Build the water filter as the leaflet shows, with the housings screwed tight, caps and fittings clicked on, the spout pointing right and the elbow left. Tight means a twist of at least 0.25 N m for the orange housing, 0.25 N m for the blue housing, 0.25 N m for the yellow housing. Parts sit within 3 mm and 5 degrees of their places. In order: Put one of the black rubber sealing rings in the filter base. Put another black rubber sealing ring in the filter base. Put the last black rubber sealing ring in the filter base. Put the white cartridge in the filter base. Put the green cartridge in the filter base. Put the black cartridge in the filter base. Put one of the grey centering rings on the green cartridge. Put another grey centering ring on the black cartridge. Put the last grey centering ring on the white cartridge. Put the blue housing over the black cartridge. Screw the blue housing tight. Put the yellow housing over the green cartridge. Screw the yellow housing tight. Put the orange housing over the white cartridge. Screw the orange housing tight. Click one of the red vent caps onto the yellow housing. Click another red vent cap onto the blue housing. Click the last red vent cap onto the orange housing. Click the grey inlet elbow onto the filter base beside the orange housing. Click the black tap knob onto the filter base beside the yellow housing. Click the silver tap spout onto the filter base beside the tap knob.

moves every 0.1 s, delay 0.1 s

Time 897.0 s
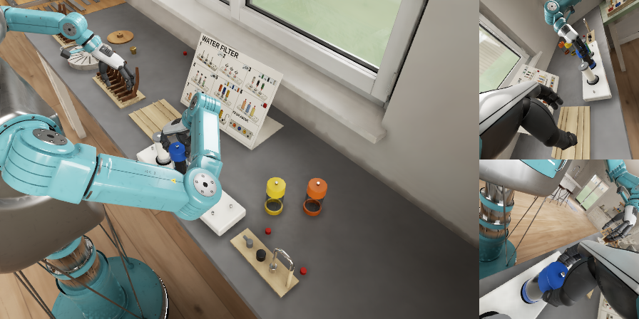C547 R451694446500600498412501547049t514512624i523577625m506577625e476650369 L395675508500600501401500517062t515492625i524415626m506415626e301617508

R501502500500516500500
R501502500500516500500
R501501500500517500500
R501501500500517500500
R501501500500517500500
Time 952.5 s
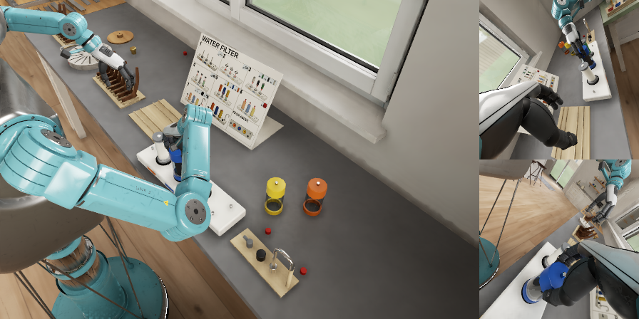C547 R451696446499600500433500574048t515513624i525576625m506577625e470660361 L395675508500600501401500517062t515492625i524415626m506415626e301617508

R501502500500517500500
R501503500500517500500
R502502500499516500500
R502502500499516500500
R502503500500517500500
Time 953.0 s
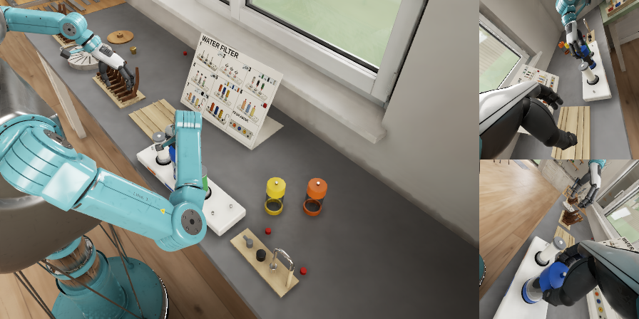C547 R451696446499600500458500591048t515513624i525576625m506577625e468662356 L395675508500600501401500517062t515492625i524415626m506415626e301617508

R501502499500517500500
R501502499500517500500
R502503500500517500500
R502503499500516500500
R502502499499516500500
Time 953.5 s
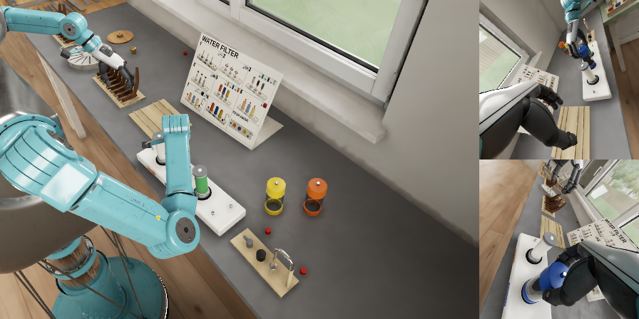C547 R451696447499600501487499599048t516513624i525576625m506578625e464666354 L395675508500600501401500517062t515492625i524415626m506415626e301617508

R502502499499517500500
R501503499500517499500
R502503499500517499500
R502502499499517500500
R502502499499517500500
